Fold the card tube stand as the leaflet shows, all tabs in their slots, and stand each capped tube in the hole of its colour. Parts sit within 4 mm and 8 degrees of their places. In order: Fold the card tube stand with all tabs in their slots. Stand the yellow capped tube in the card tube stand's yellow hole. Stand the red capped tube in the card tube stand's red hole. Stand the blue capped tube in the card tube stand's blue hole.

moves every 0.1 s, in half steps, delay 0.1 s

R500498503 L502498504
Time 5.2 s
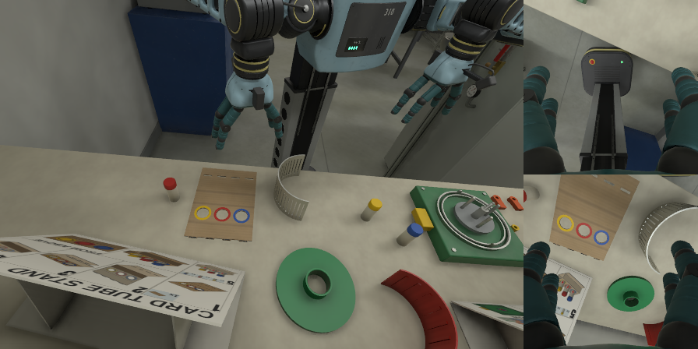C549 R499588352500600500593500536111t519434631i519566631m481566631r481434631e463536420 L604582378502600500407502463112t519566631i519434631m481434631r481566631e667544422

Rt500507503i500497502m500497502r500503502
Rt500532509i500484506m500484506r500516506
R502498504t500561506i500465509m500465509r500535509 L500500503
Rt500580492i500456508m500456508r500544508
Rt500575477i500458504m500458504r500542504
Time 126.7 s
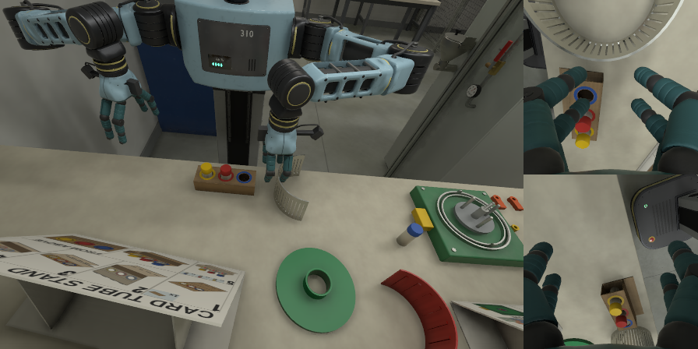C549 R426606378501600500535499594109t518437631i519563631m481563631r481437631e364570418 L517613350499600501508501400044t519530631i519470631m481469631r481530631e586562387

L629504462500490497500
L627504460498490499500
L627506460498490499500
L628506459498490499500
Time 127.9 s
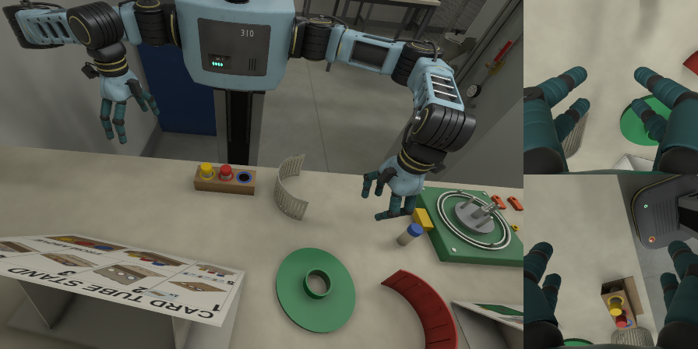C549 R426606378501600500535500594109t518437631i519563631m481563631r481437631e364569418 L581615329499600502524502403044t519530631i519470631m481469631r481530631e602566403

L618522468500492497500
L601526475497492497500
L578524485
L548516493
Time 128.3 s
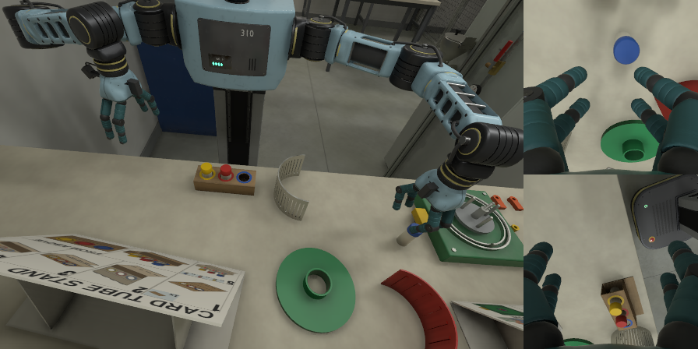C549 R426606378501600500535500594109t518437631i519563631m481563631r481437631e364569418 L599618323499600502529503404044t519530631i519470631m481469631r481530631e600567401

L524508496
hold
hold
hold
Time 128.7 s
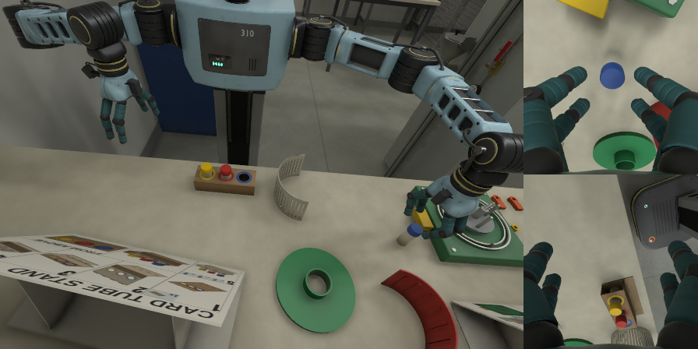C549 R426606378501600500535500594109t518437631i519563631m481563631r481437631e364569418 L605621322499600501530501405044t519530631i519470631m481469631r481530631e599568400

hold
hold
L497498503
L495498503
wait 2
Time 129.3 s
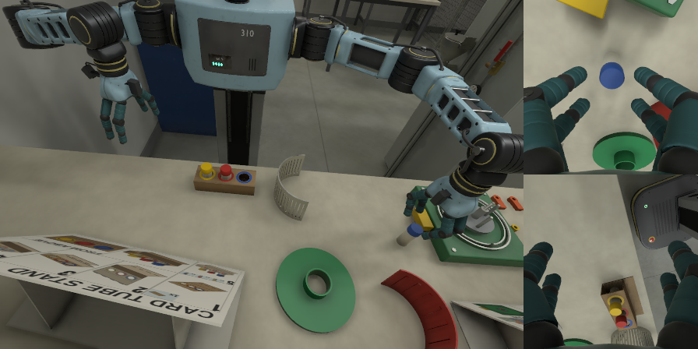C549 R426606378501600500535500594109t518437631i519563631m481563631r481437631e364569418 L605621322500600501530501405044t519530631i519470631m481469631r481530631e599568400

hold
L499498502
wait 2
L502506501
L503514500
L504522501
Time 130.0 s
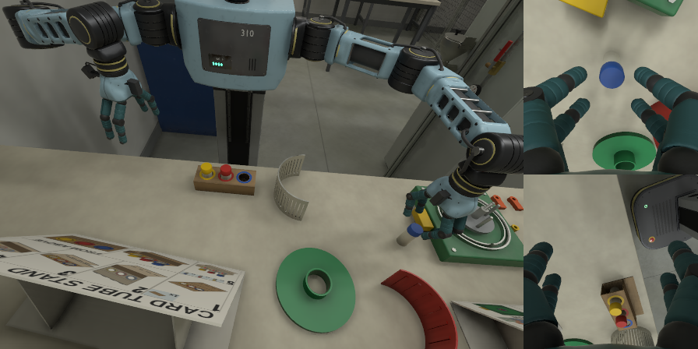C549 R426606378501600500535500594109t518437631i519563631m481563631r481437631e364569418 L605621322500600501530501405044t519530631i519470631m481469631r481530631e599568400

L504530501
L500532503
L497534503
L499528502
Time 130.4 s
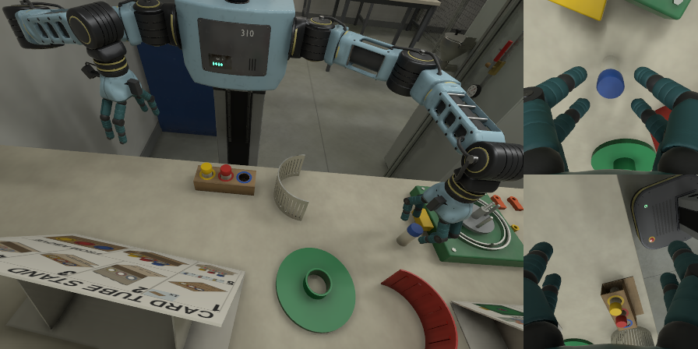C549 R426606378501600500535500594109t518437631i519563631m481563631r481437631e364569418 L606626322500600501530501405044t519530631i519470631m481469631r481530631e599569399

L500520500
hold
hold
hold
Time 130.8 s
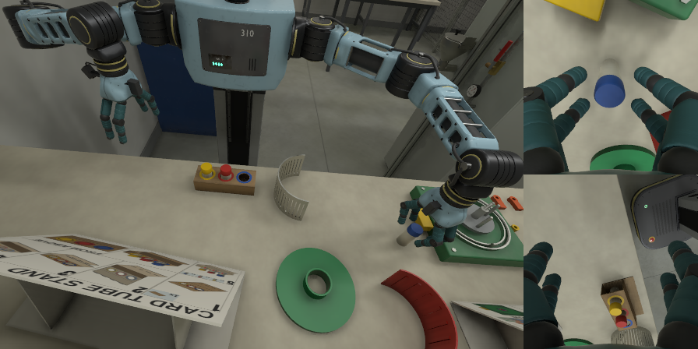C549 R426606378501600500535500594109t518437631i519563631m481563631r481437631e364569418 L606629321500600501530501405044t519530631i519470631m481469631r481530631e599571399

hold
L497498503t500495500i500505500m500505500r500495500
hold
L499498504t500495500i500505500m500505500r500495500
L499498504t500494500i500505500m500505500r500494500
Lt500494500i500505500m500505500r500494500
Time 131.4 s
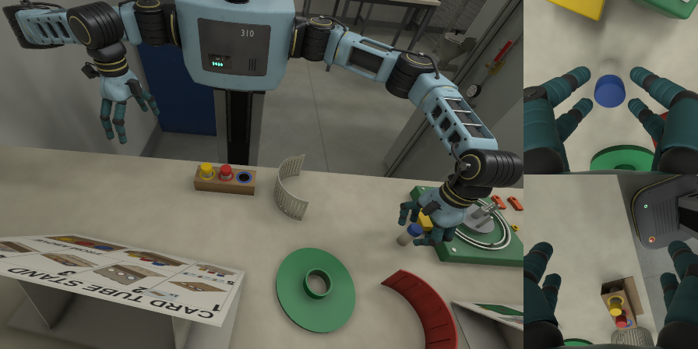C549 R426606378501600500535500594109t518437631i519563631m481563631r481437631e364569418 L606629322500600501530501405036t519525631i519474631m481473631r481526631e599571399

Lt500494500i500505500m500505500r500494500
Lt500494500i500505500m500505500r500494500
Lt500494500i500505500m500505500r500494500
Lt500494500i500505500m500505500r500494500
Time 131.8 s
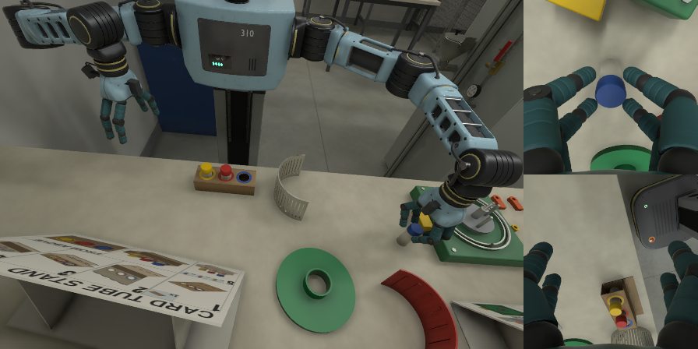C549 R426606378501600500535500594109t518437631i519563631m481563631r481437631e364569418 L606629322500600501530501405024t519518631i519479631m481479631r481520631e599571399

Lt500494500i500505500m500505500r500494500
Lt500494500i500505500m500505500r500494500
Lt500494500i500505500m500505500r500494500
Lt500494500i500505500m500505500r500494500
